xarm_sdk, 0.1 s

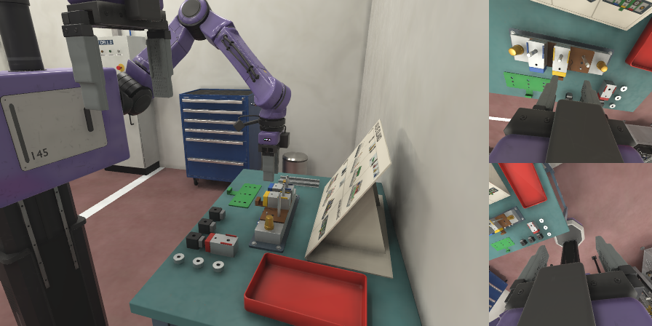R 478 -105 425, 0 0 -100, 0 -100 0, 94. L 482 327 158, 0 -1 -100, 18 -98 1, 48. Base. Camera 773 -366 468, -44 82 -35, 88 47 -2
right.set_servo_cartesian([477.8, -104.9, 424.5, -180.0, 0.0, -0.1])
right.set_gripper_position(850)
left.set_servo_cartesian([481.7, 326.5, 157.8, 179.6, 0.1, 10.5])
left.set_gripper_position(431)
base.move(0.0, 0.0, 0.0)

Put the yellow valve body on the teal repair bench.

right.set_servo_cartesian([478.2, -105.2, 424.4, -180.0, -0.1, -0.1])
left.set_servo_cartesian([491.7, 353.9, 134.6, 180.0, 0.0, 10.5])
base.move(0.2, 0.0, 0.0)
